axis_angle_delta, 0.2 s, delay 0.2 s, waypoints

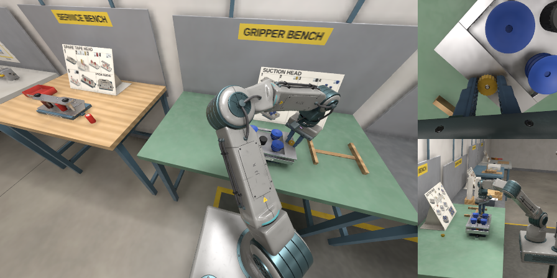R 485 -95 105, 0 0 -100, 63 78 0, 25. Base. Head 14 49. Camera -1 169 588, 64 16 -75, 25 -97 0

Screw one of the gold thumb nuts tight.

position: 0.0 0.0 0.0; rotation: -0.09 0.06 0.99 0.2; gripper: 3.5
base: 0.0 0.0 0.0
head: -0.1 0.0
